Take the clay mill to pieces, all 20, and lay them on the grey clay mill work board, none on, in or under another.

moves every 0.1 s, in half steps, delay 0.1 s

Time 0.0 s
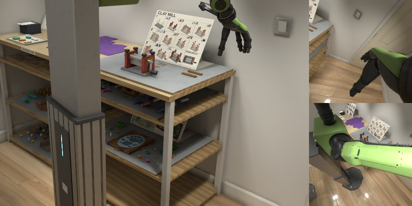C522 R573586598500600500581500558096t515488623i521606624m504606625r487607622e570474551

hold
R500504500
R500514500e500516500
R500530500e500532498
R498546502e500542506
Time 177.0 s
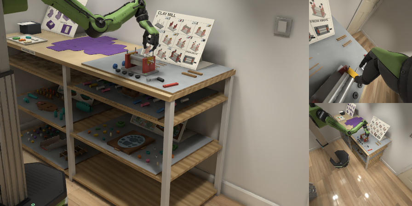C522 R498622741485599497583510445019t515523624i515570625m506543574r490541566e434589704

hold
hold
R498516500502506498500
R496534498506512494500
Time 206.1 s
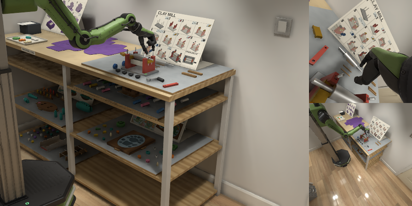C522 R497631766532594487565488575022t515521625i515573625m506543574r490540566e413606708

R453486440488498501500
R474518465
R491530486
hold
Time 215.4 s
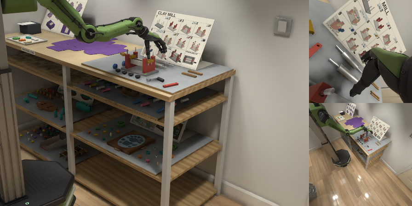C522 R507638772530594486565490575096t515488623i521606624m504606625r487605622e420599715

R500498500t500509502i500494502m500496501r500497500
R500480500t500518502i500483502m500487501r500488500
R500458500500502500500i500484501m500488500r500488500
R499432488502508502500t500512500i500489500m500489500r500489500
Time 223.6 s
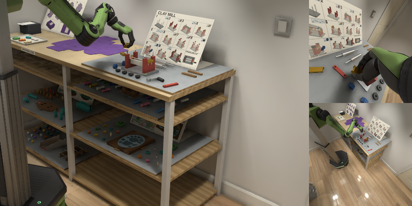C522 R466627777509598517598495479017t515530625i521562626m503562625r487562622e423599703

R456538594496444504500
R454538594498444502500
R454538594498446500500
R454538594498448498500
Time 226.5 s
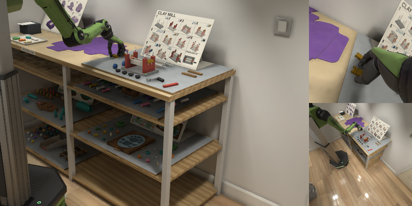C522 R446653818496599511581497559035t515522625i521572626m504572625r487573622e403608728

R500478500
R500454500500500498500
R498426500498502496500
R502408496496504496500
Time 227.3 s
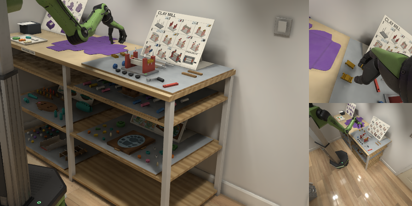C522 R450630813499600506585498552036t515521625i521572626m504572625r487573622e409604728

R564486413474540505500
R566488411472542505500
R566486411474544505500
R566486411474546505500
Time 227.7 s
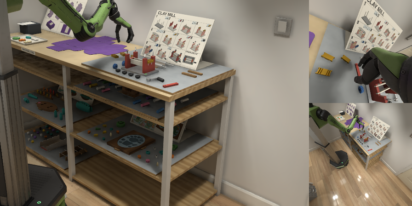C522 R462626795495599489596508526036t515521625i521572626m504572625r487573622e418598726

R566488409476546503500
R566486407478546501500
R566486407480544499500
R564486407482544497500
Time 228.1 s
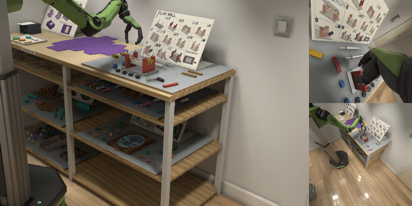C522 R475623776486596476599512491036t515521625i521572626m504572625r487573622e426591724

R562486407484542495500
R562486407486540493500
R562486407488538491500
R558490413490534490500
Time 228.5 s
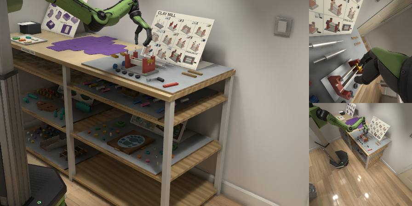C522 R489620757480593470591507460036t515521625i521572626m504572625r487573622e434584720

R541506436494524492500
R524520461496514494500
R509518482498506496500
hold
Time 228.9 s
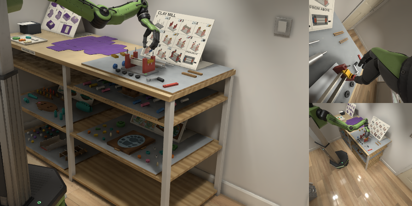C522 R498621743479593469582500443036t515521625i521572626m504572625r487573622e437580717

R498500500
hold
hold
hold
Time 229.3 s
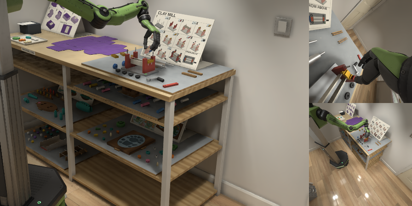C522 R498622742480593469582499443036t515521625i521572626m504572625r487573622e437580716

hold
hold
R498500500
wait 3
R500520500502506500500
R500542500504510498500
R500558500506510496500
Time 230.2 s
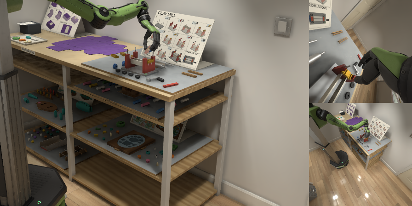C522 R498623742479593470581499441036t515521625i521572626m504572625r487573622e437580717

R500562500506508496500
R500554500506506496500
R498542500
R498522500
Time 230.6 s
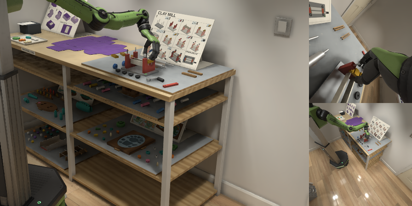C522 R498635742480595475577500436036t515521625i521572626m504572625r487573622e435583719

R500508500
hold
hold
R500498502500500500500
hold
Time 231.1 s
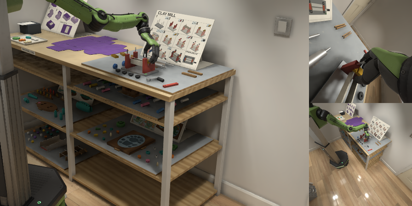C522 R498639742480595476577500436036t515521625i521572626m504572625r487573622e434584719

Rt500508500i500493500m500491500r500491500
Rm500488500r500488500
Rt500507500i500493500m500494500r500494500
Rt500506499i500493499r500495499
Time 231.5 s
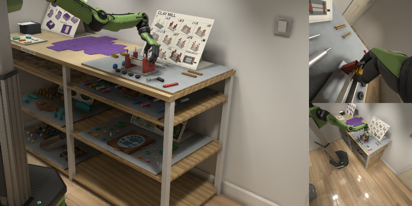C522 R498638742480595476577500436024t515527625i521567626m504565626r487565622e434584719

Rt500504499i500496499m501498499r500495500
Rt501510497i499494498m501495498
Rt501516495i499491497m500493498r501498499
Rt501516495m500494498r501496498
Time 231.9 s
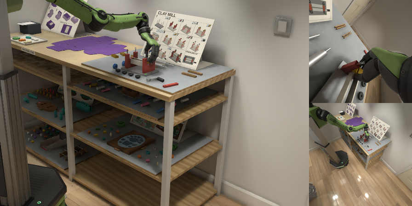C522 R498638742480595476577500436018t515530625i521563626m504564625r487561622e434584719

R498490502t501517495i500490497m500493498
R498472502498500500500r500498499
R500450502496498500500
R498434502494496502500
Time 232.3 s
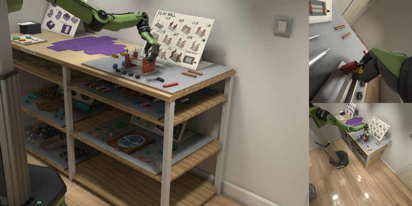C522 R498636742480595475577500437017t515531624i521563625m504563626r488561622e434583718

R491434514494482506500
R478444539495464512500
R461464564497450518500
R450484582501442518500
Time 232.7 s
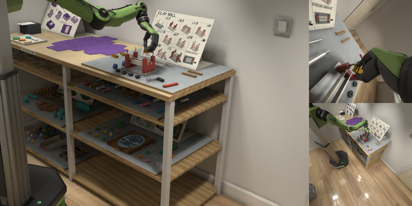C522 R496624746480593469585501448017t515531624i521563625m504563626r488559621e436582717

R444498589503438516500
R444502589505436512500
R446502587504436508500
R446500587506434506500
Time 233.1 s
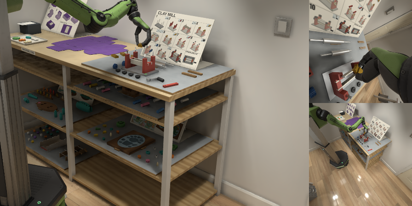C522 R485622763485591462599512489017t515531624i521563625m504563626r488559621e431587720

R444500587506434502500
R444502587508436498500
R444502585508438496500
R442502585510438494500
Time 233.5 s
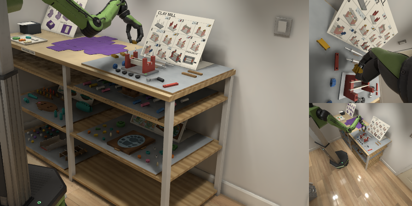C522 R475622780503593463592512537017t515531624i521563625m504563626r488559621e425593723

R442510585510438492500
R442524585510438490500
R451548572510448492500
R466580548508466496500
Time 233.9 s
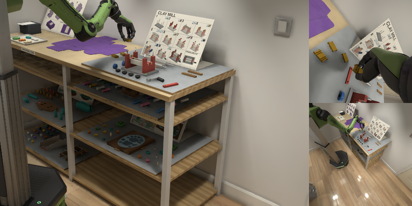C522 R464624798523594474567504574017t515531624i521563625m504563626r488559621e417600725

R481604525506480502500
R492612508504490504500
R498596500504496504500
R500570498504498502500
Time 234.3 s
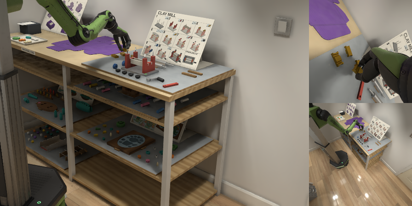C522 R460643805528595483552500585017t515531624i521563625m504563626r488559621e410605724

R500538498502498500500
R500516500
R500504500500500500500
hold
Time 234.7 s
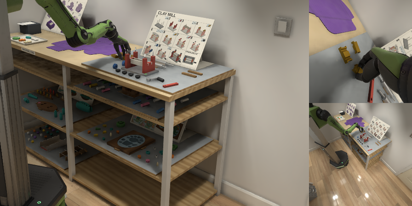C522 R460653805527595485550499586017t515531624i521563625m504563626r488559621e408606723

hold
Rt501508498i500496499m500497499
Rt500501500i500501500m500499500
Rt500499500i500502500m500502500r500502500
Rt500498500i500503500m500503500r500504500
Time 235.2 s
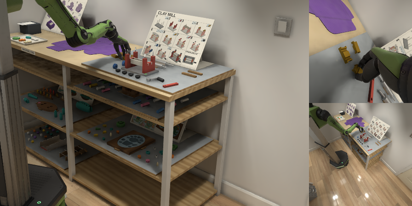C522 R460653805527595485550499586019t516529625i521563625m504563626r488559621e408606723

Rt500497499i500504500m500504499r500505500
Rt500494500i500508501m500507500r500509500
Rt500495500i500509501m500505500r500508501
Rt500497500i500510501
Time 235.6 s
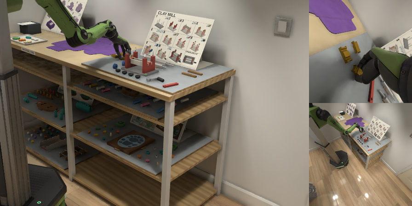C522 R460653805527595485550499586028t515524625i521566625m504569626r488567621e408606723

hold
Ri500506501r500501500
Ri500505500
hold
